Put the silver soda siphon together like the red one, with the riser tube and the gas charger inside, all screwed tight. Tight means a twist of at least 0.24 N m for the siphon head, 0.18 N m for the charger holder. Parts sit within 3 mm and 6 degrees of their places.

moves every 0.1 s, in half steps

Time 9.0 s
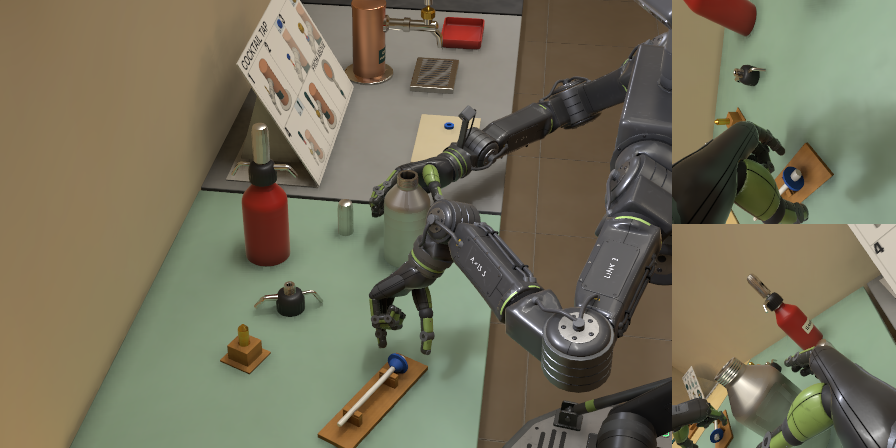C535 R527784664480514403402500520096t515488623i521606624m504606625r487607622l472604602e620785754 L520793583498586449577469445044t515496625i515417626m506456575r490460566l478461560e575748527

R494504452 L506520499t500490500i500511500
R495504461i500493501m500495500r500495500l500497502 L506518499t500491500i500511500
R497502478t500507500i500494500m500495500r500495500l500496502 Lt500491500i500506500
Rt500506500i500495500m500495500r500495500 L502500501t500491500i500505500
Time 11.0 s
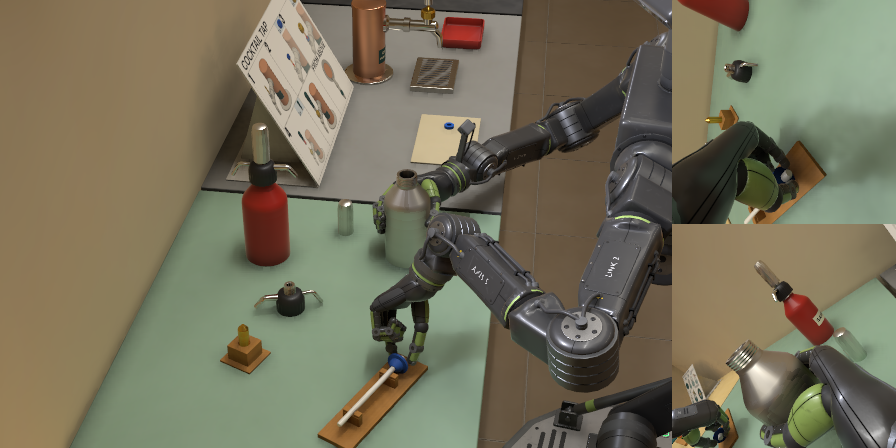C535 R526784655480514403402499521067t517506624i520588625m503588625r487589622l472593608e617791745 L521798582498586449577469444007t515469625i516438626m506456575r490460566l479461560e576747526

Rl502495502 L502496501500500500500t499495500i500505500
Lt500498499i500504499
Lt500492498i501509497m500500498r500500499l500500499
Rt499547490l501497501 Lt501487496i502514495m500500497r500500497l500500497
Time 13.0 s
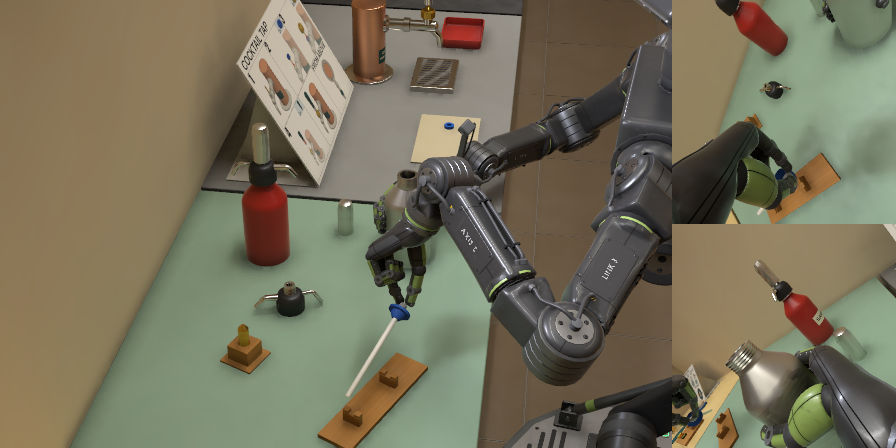C535 R526784655479514403402500521067t516506624i521588625m504588625r487589622l472593608e617792745 L521771589511594469579473445000t516461623i517447624m506455564r490458557l478459551e569748530

L505402562549480480500i500504499e457494529
L505406568549482480500t499504502i498495502m500501506r500502506l501502506e461484528
L503408574549484480500e456490537
L501412580548484481500i499495501e455496541
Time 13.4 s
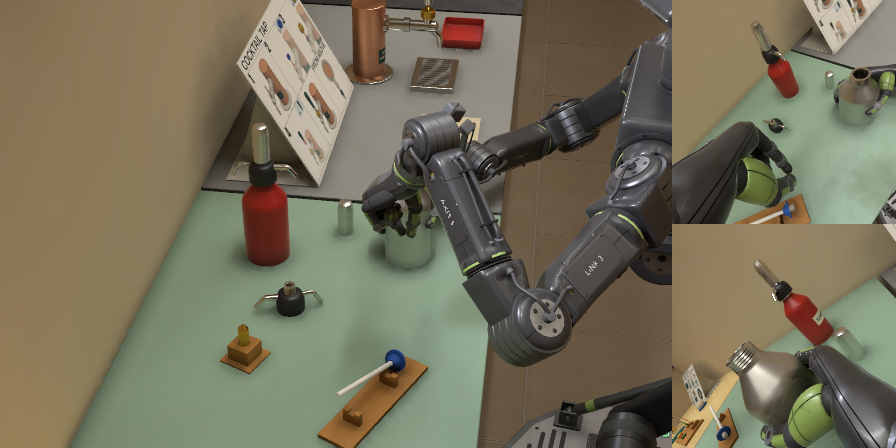C535 R526784655479514403402500521067t516506624i521588625m504588625r487589622l472593608e617791745 L522750605527596508583480448000t515463624i516445625m506456568r490460561l479461556e559746538

L505420585548486481500t500501500m500500502r500500502
L508422587546486483500m500500502r500500502l500500502
Rt498547490 L506420589544488483500m500500502
L507422592542490485500m500500502r500500502l500500502
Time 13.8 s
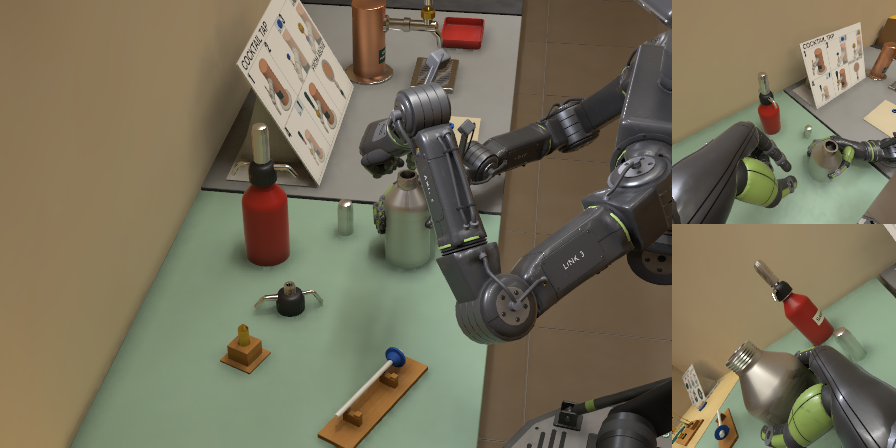C535 R526785655479514403402500521067t516506624i521588625m504588625r487589622l472593608e617791745 L523732625537583542586487451000t515464624i516443625m506456571r490460564l479461558e549746548

L510424594541490486500m500500502r500500502
L511434593539490490500
L509446589536492490500m500500502
L509460576530494491500
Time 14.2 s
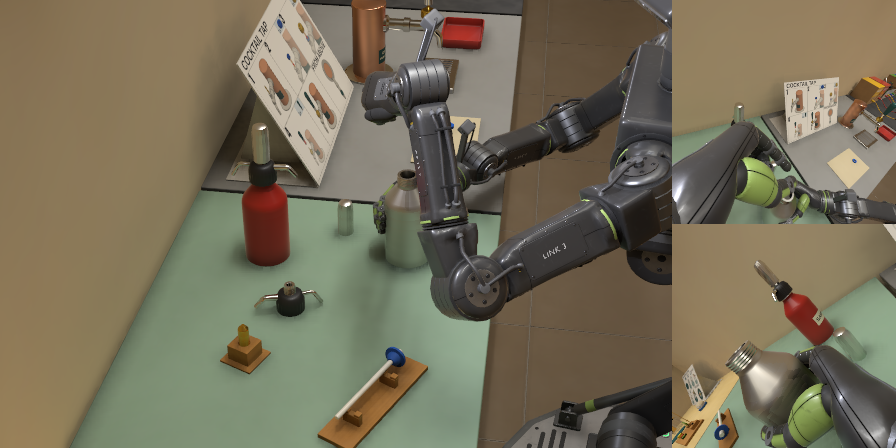C535 R526784655479514403402500521067t516506624i521588625m504588625r487589622l472594608e617792745 L525717647540563566588492454000t515464624i516443625m506456573r490460566l479461559e542747560

L510472556523496493500m500501501
L508490539517496495500
L506506528512498497500
L506510518508498499500
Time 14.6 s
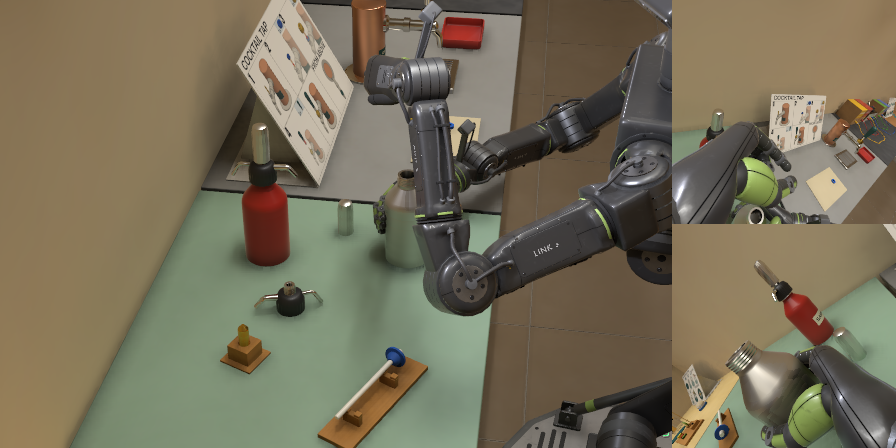C535 R526784655480514403402500521067t515506624i521588625m504588625r487589622l472594608e617792745 L526714657541552575589495455000t515464624i516443625m507457574r490460566l479461559e540750565

L504504508
hold
hold
L502514478490502503500t500506500i499494500
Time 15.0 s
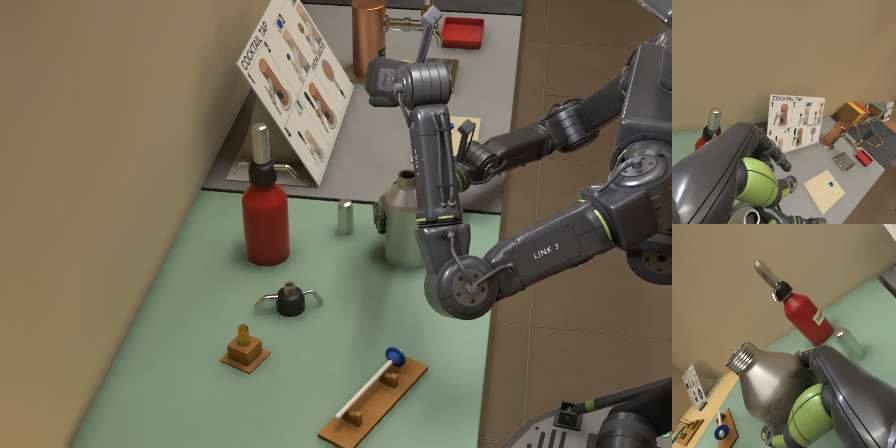C535 R526785655480514403402500521067t515506624i521588625m504588625r487589622l472594608e617791745 L526715658541550576589495455000t515464624i516443625m507457574r490460566l479461559e540751565

L502532456479504507500t500511500i499489500
L501544440471506511500
L502552433467508512500t500506500
L502560426462508513500
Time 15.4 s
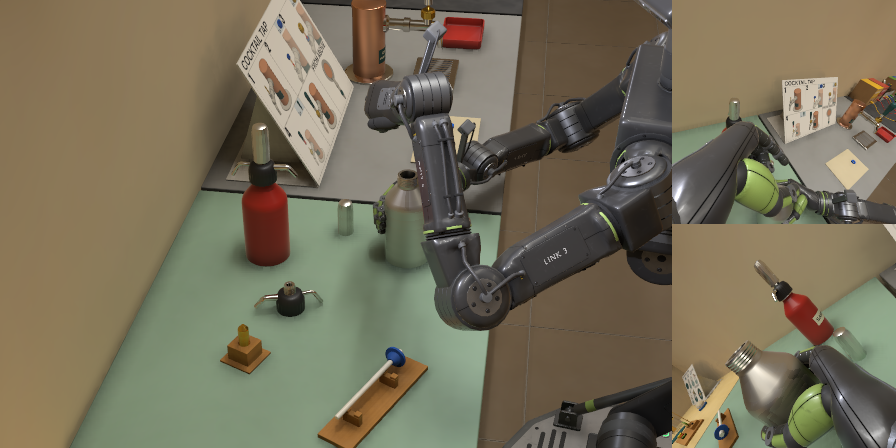C535 R526785655480514403402500521067t515506624i521588625m504588625r487589622l472594608e617791745 L526725645539567563588493453015t515474624i515432625m507457574r490460566l479461559e544750557

L502566420458508515500
L500568419456510517500
L499570420455512518500
L498572425455512518500
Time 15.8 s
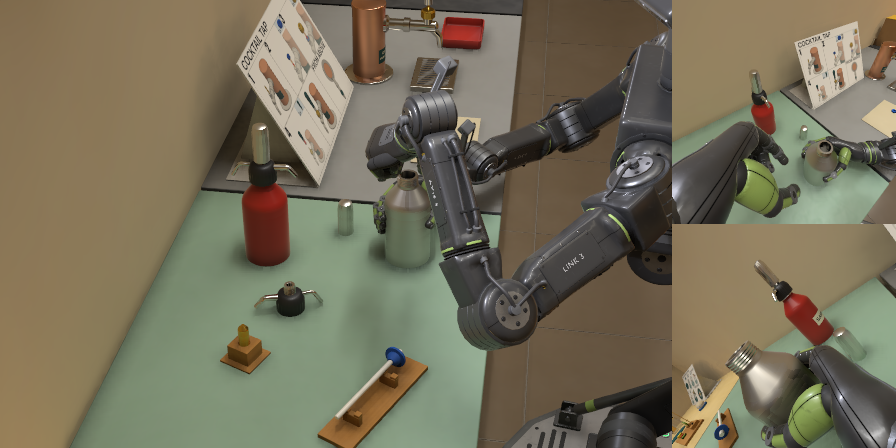C535 R526785655480514403402500521067t515506624i521588625m504588625r487589622l472594608e617791745 L525741626533587535586488450016t515475624i515432625m507457574r490460566l479461559e552749546

L498574425455512518500
L495578425454512520500
L495580425454514520500
L497582426453516521500
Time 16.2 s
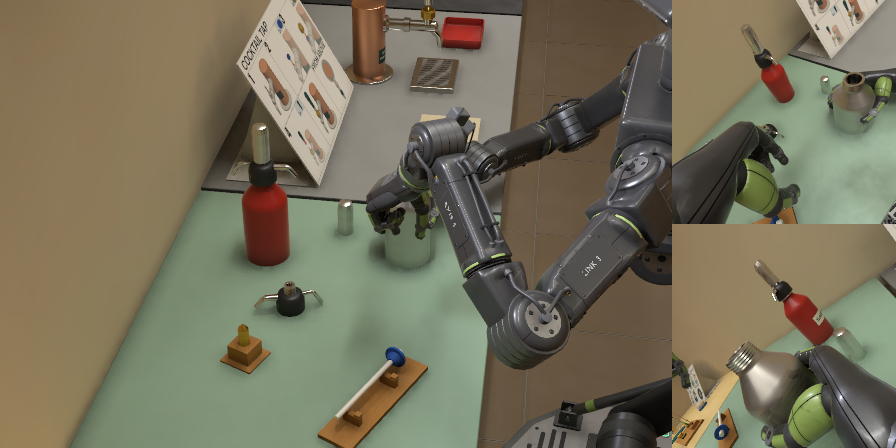C535 R526785655480514403402500521067t515506624i521588625m504588625r487589622l472594608e617791745 L523760607522598500583482447016t515475624i515432625m507457574r490460566l479461559e561747536

L497582429453516524500
L499582436454516523500
L499582443456516521500
L499568459464514520500
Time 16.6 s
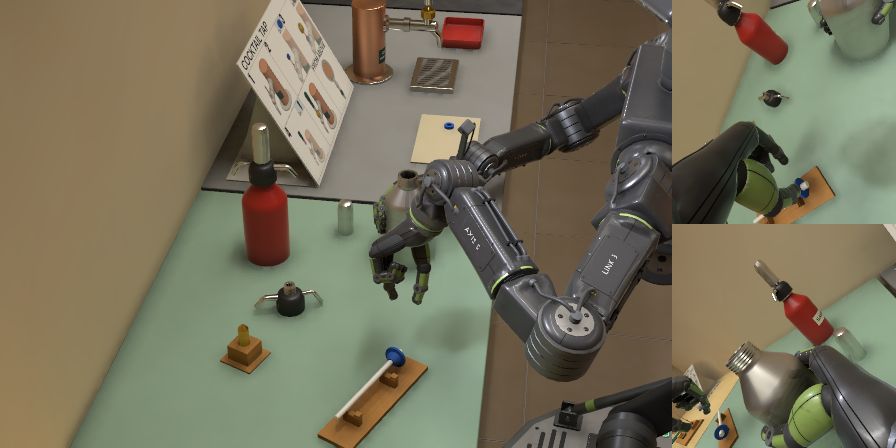C535 R526785655480514403402500521067t515506624i521588625m504588625r487589622l472594608e617791745 L522778591503594465580476444016t515475624i515432625m507457574r490460566l479461559e571744528

L499546476473512515500
L499522489487506507500
Ri501477499l501497501
hold
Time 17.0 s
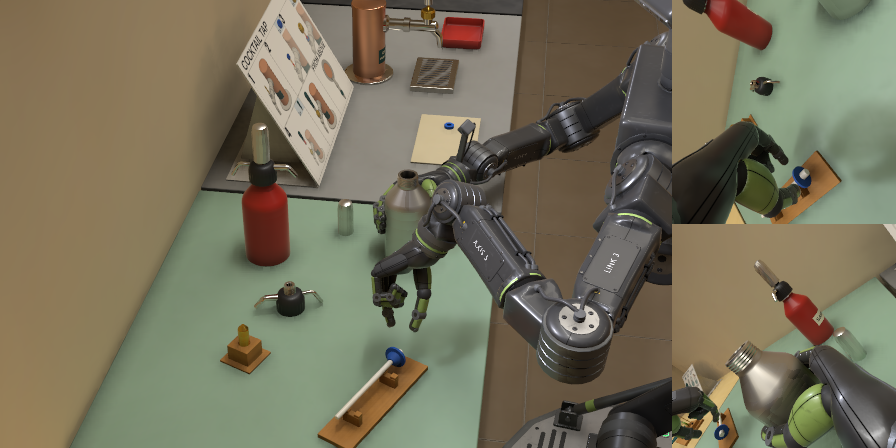C535 R526785655480514403402500521067t515506624i521588625m504588625r487589622l472594608e617791745 L521785587495589454578475443016t515475624i515432625m507457574r490460566l479461559e573744527

hold
L501520498
L501542496
L502550491
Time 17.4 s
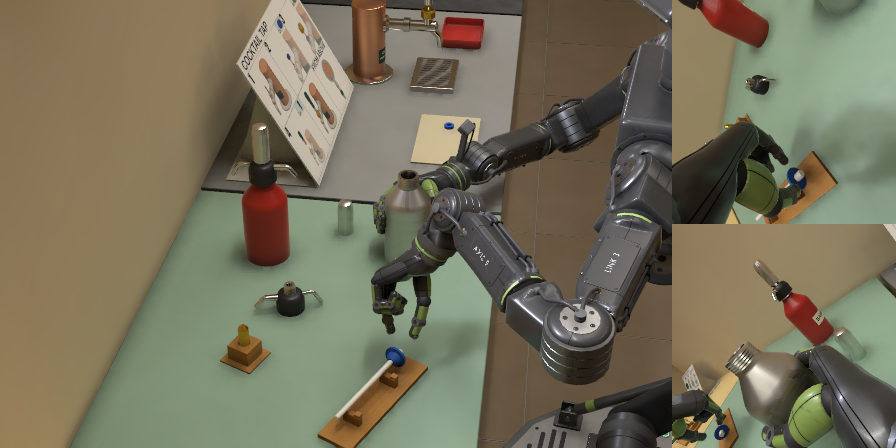C535 R526785655480514403402500521067t514506624i522588625m504588625r488589622l473594607e617791745 L521790586495589454578474443016t515475624i515432625m507457574r490460566l479461559e574744526

L502546491499500502500
Rr500492499l500498501 L501528496
hold
hold
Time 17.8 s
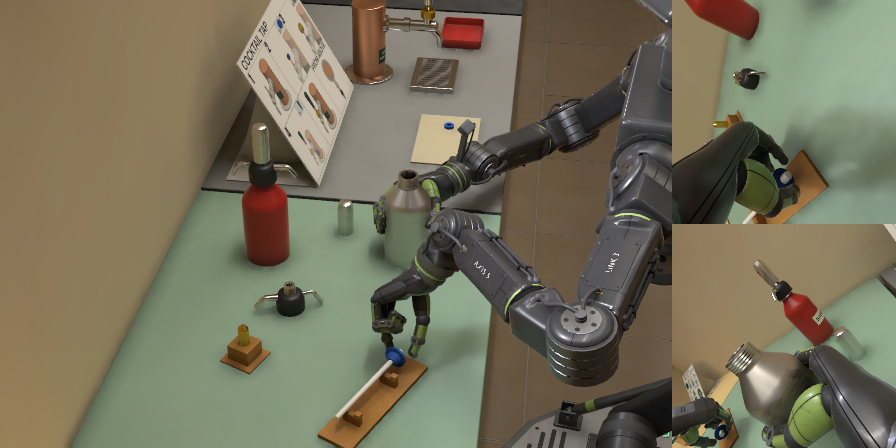C535 R526785655480514403402500521067t514506624i522588625m504588625r487590621l473595607e617791745 L520796585495588453578475443016t515475624i515432625m507457574r490460566l479461559e576744526

hold
L501498498
Rt501546490r501491500l500496502 L501498496t500494500i500506500
Lt500498500i500503500
Lt500492498i501508498m500500499r500500499l500500499
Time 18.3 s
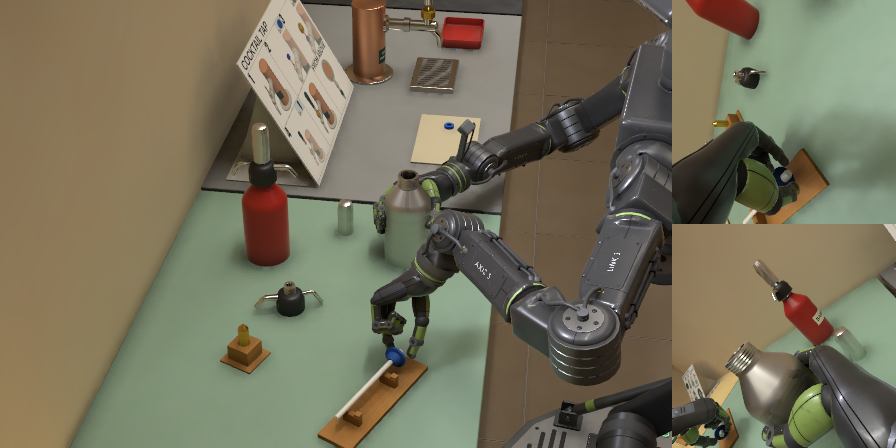C535 R526785655480514403402500521067t514506624i522588625m504588625r488589621l473594607e617791745 L520796584495588453578475443010t515472624i515435626m507457574r490460566l479461559e576743525

L502496501t500496500i501506500m500499500r501500500l501500500
Li500504500
Li500502501m500500501r500500501l500500501
L502498501t500497500i500502500
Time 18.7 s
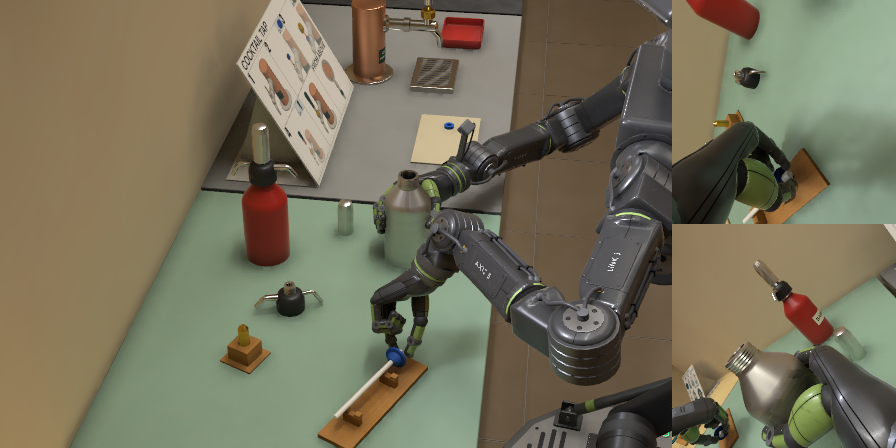C535 R526785655480514403402500521067t514506624i522588625m504588625r488589621l473594607e617791745 L520796584495588453578475443004t515468624i516440625m507456574r491460566l479461559e576743525

Lt500498500i500501500
Lt500493498i501507498m500500499r500500499l500500499
Rt502547490r500491500l499497501 Lt501487496i502514495m500500497r500500497l501500497
L502496501
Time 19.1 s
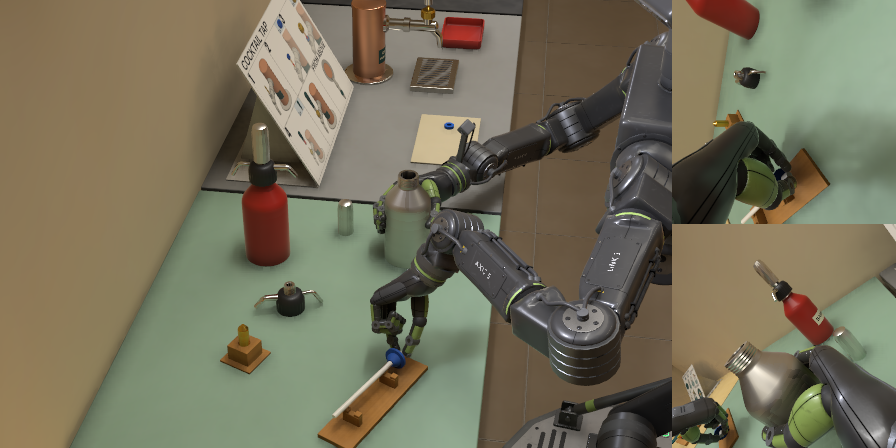C535 R526785655480514403402500521067t514506624i522588625m504588625r488589621l473594607e617791745 L520796584495588453578475443000t515462623i517447624m507456573r490460565l478461559e576743525

Rl500492503 L502484501t501495498i501505498m500500497r500500497l501499497
L502468501t501495498i501505498m500500497r500500497l501499497
L502452501t500504502i499495502m500500503r500500503l500500503
Rt502547490l500496501 L502442501t500498500i500501500m500500502r500500502l500500502
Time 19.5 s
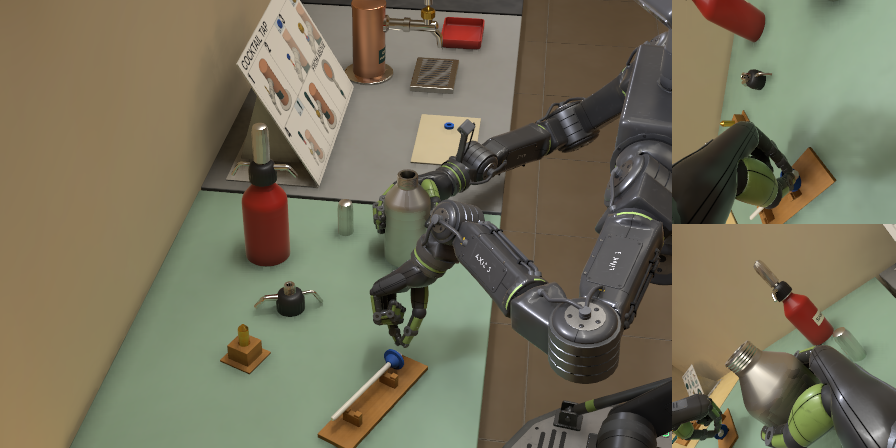C535 R526785655479514403402500521067t516506624i522588625m504588625r487589622l472593608e617791745 L520790584495588453578475443000t516461623i517448623m507457571r490460562l479460556e576742525

L503446502t501491497i501508497m500500499r500499499l499500500
L505458504t499502501i499496501m500500501r500500502l500500501
Rl501495502 L503476502r500500502
L502490501r500500502
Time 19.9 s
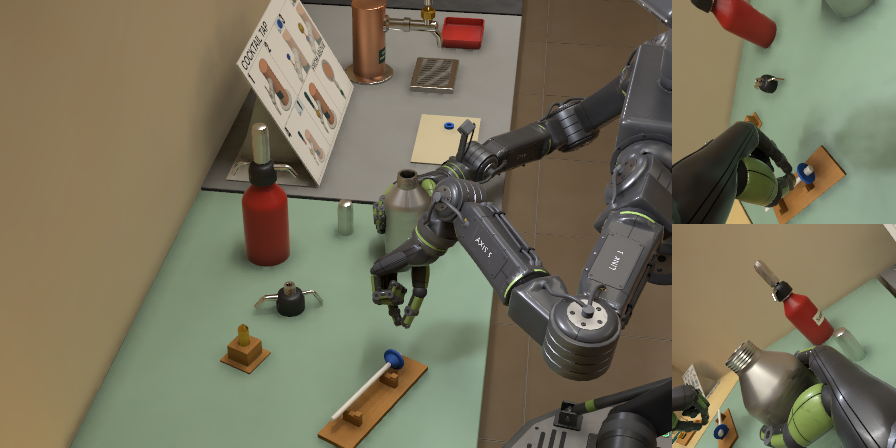C535 R526785655480514403402499521067t517506624i522588625m504588625r488589622l472593608e617791745 L520782585495588454578475443000t515462624i516445625m507457573r490460565l479461558e575742526

Lr500500501l500500501
Lt500501500
L503502500t500507500i499493500
L504522501500502500500t500510500i499490500
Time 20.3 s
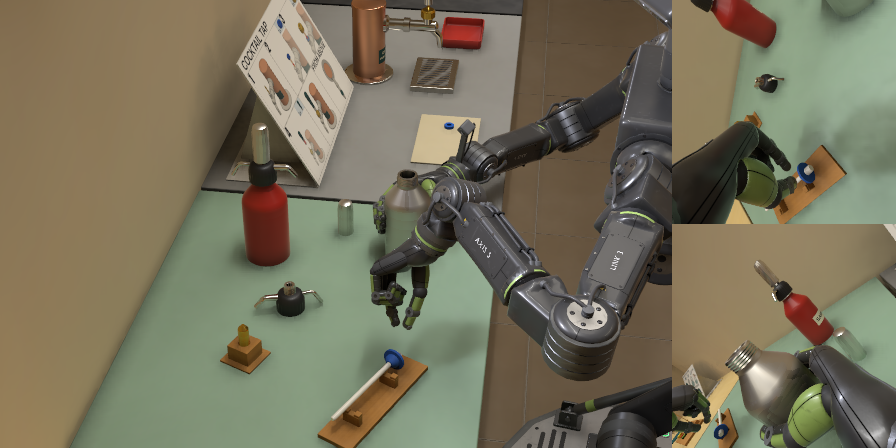C535 R526785655480514403402500521067t517506624i522588625m504588625r488589622l473593608e617791745 L520783584495588453578475443003t515467624i516440625m507457574r490460566l478461559e575742526

L506542499500506500500
L504550498500506500500
L501546498500504500500
L498538496
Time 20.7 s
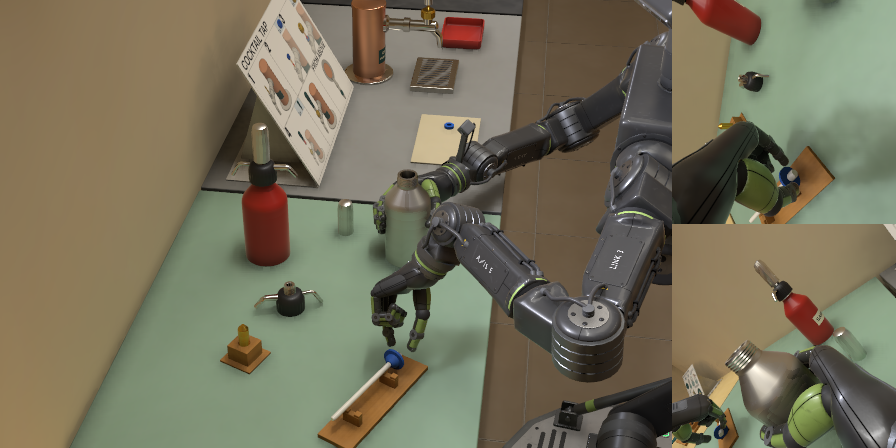C535 R526785655480514403402500521067t517506624i522588625m504588625r488589622l473593608e617791745 L520794584494588454576474440013t515473624i515433625m507457574r490460566l478461559e577741525

Rt499547490l501497501 L497528495
L500514497
hold
hold
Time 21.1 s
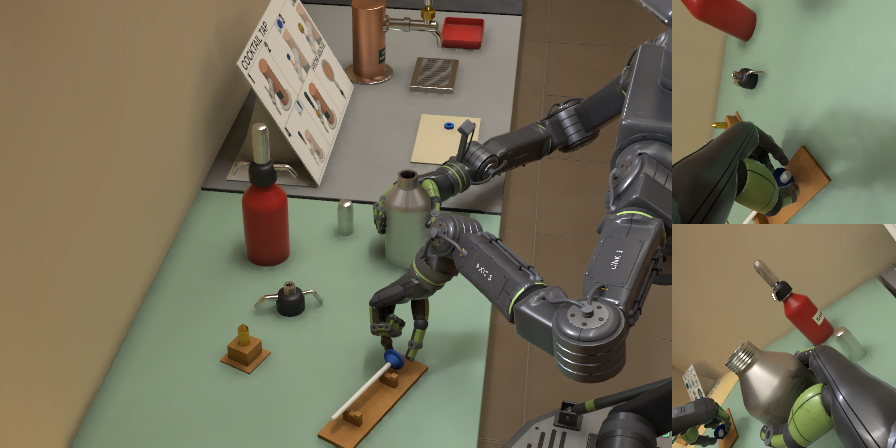C535 R526785655480514403402500521067t516506624i522588625m504588625r488589622l473594608e617791745 L520797583494588454576474440013t515473624i515433625m507457574r490460566l478461559e577741524

L500496497
L498496496
L500496497
hold
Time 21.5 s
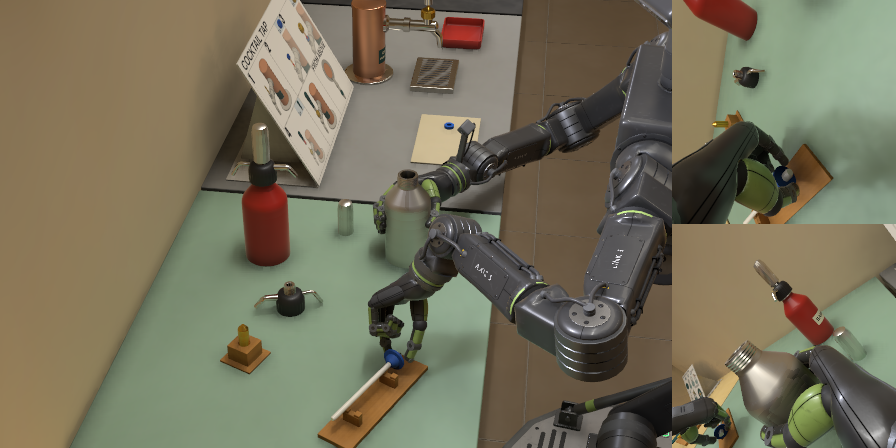C535 R526785655480514403402500521067t516506624i522588625m504588625r488589622l473594608e617791745 L519796582494588454576474440013t515473624i515433625m507457574r490460566l478461559e578741524

hold
L502498501
hold
L500498503
L500498503t500495500i500505500
Li501509500
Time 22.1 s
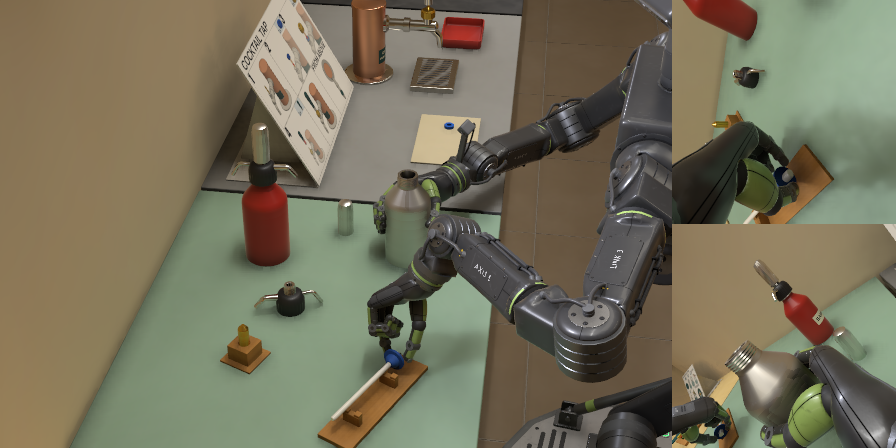C535 R526785655480514403402500521067t516506624i522588625m504588625r488589622l473594608e617791745 L519797582494588454576474440010t515471624i515435625m507457574r490460566l478461559e578741524

L502498501t500495500i500504500
Lt500496500i500505500
Lt500496500i500503500
Lt500498500i500501500
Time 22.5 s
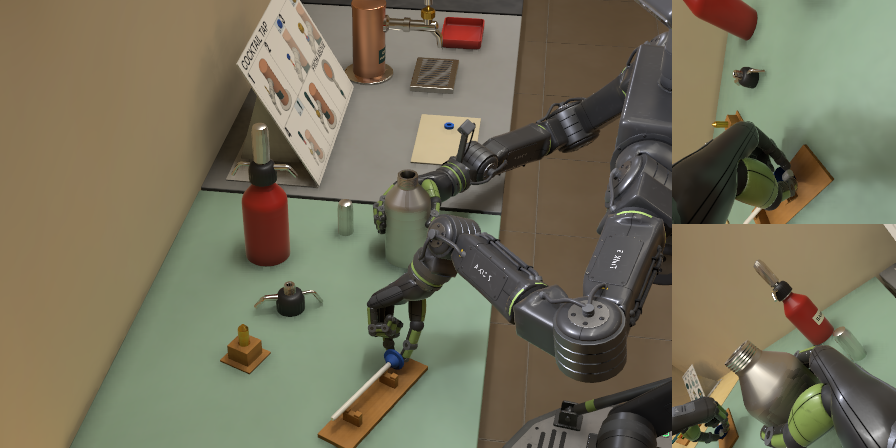C535 R526785655480514403402500521067t516506624i522588625m504588625r488589622l473594608e617791745 L519797582494588454576474440003t515467624i516441626m507457574r490460566l478461559e578741524

Lt501495498i501505498r500500499
Lt501488496i502512496m500500497r500500497l501500498
Lt502482494i503518493
Lm500500497r500500497l501500497
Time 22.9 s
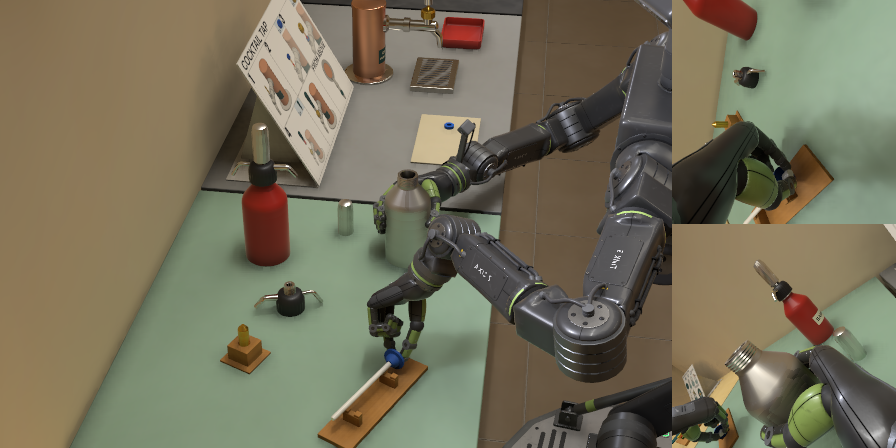C535 R526785655480514403402500521067t516506624i522588625m504588625r488589622l473594608e617791745 L519797582494588454576474440000t515465624i516443625m507456571r490460563l479461558e578741524

L502494501m500500497r500500497
L502482501m500500497l501500498
L502466501m500500497r500500497l500500498
L503452500m500500497l500500498
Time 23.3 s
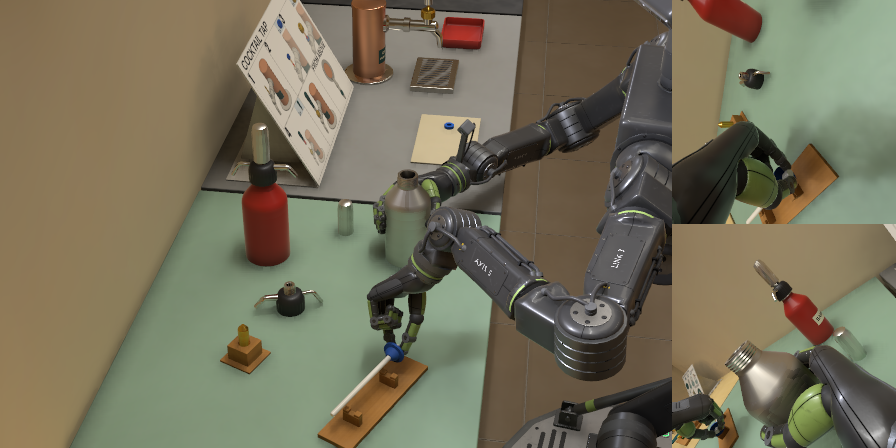C535 R526785655480514403402500521067t516506624i522588625m504588625r488589622l473594608e617791745 L519792582493588454576474440000t515465624i516443625m507456568r491460560l479461555e578740524

L504444498
L502446501m500500497r500499497l500499498
L500458503
L500476503m500500497l500499498
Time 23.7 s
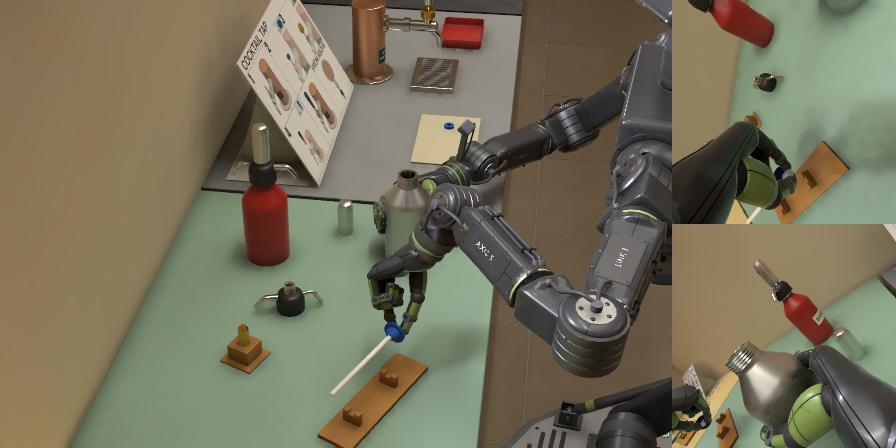C535 R526785655480513403402500521067t516506624i522588625m504588625r488589622l473594608e617791745 L519782582493588454576474440000t515465624i516443625m507456565r491459557l479460553e577739524

hold
Lm500499498r499499499l500499499
hold
L503494502503500500500
L503476512511496496500r500498499l500499499
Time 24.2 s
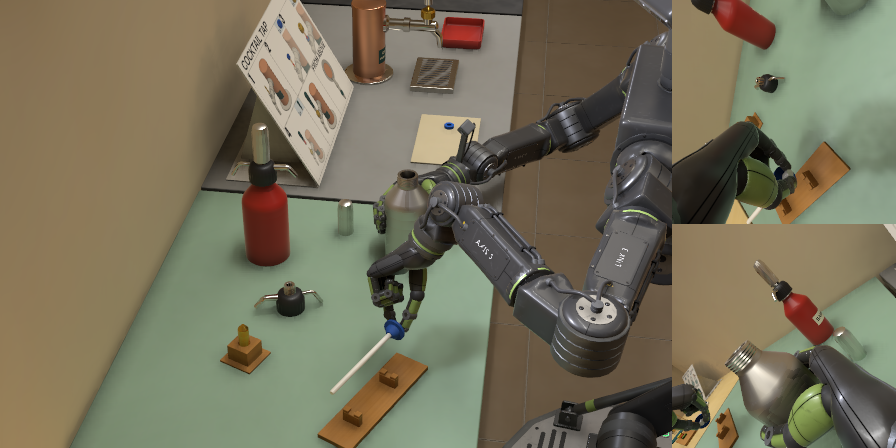C535 R526785655480514403402500521067t516506624i522588625m504588625r488589622l473594608e617791745 L519781583494589455576475440001t515465624i516443625m507455563r490458556l478459551e577739524

Rt498547489i499477498r501492500 L503454528521492489500
L505430545533490480500
L505412555541488476500
L503406564548486474500
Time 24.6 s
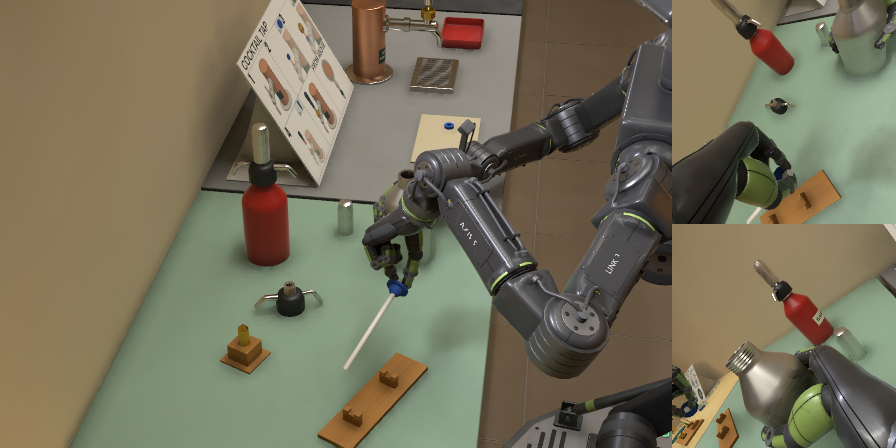C535 R526785655479514403402500521066t515506624i521587625m504588625r488589622l473594608e617791745 L520765594511598481578480440001t515465624i516443625m507455563r490457556l478458551e571743528

L504406569549486473500e449516536
L507408569548488474500e452508539
L508410570548490474500
L512416575550490475500
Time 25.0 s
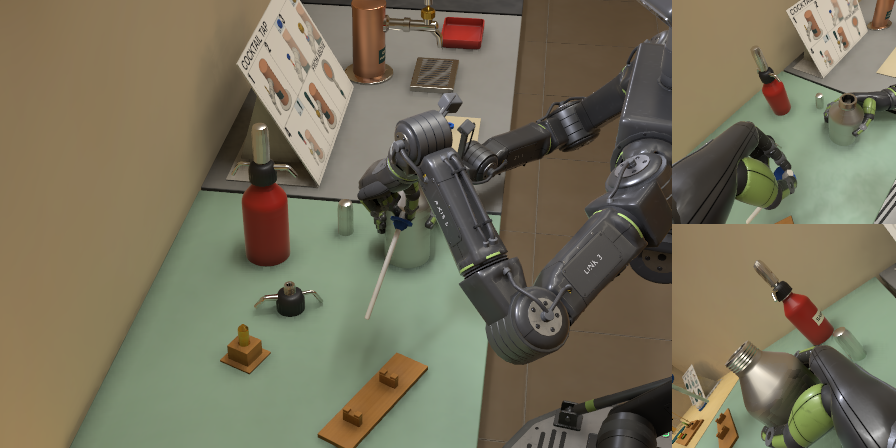C535 R526785655480514403402500521066t515506624i521587625m504588625r488589622l473594607e618791745 L522746611530593520580487441001t515465624i516443625m507455563r490457556l478458551e560746537

L513420581549490477500
L510422584546492477500
Rt500547490i500478499m500486497l501497501 L507424585546494477500
L508428587544494479500
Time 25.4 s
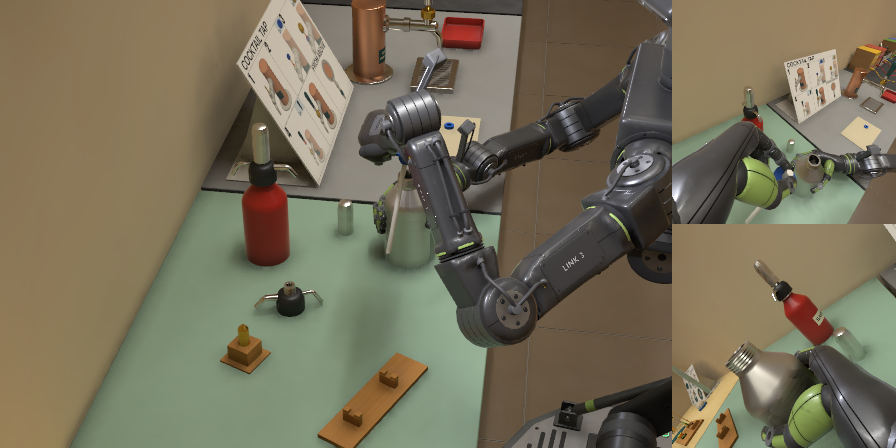C535 R526785655480514403402500521067t515506624i521587625m504588625r488589622l473594607e618791745 L524728630543574552581493442001t515465624i516443625m507455563r490457556l478458551e551748547

L509432589542494479500
L509442589540496481500
L507452585536498483500
L508466567528498487500
